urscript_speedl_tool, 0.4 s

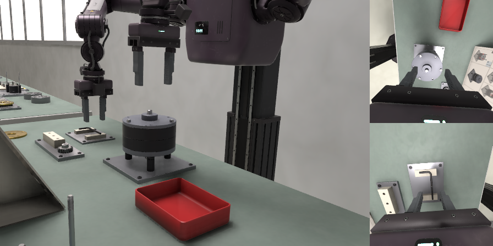R -284 226 1034, 0 100 0, 75 0 66, 44. L -68 71 748, 0 100 0, -76 0 -65, 70. Base. Camera 293, 1 22 98, 100 -4 0

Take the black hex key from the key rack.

speedl(in_tool([-0.004, 0.000, -0.001, 0.00, 0.00, 0.00]), a=5) # right
rq_move(153) # right
speedl(in_tool([0.000, 0.000, 0.000, 0.00, 0.00, 0.00]), a=5) # left
rq_move(102) # left
set_base([0.000, 0.000, 0.000])
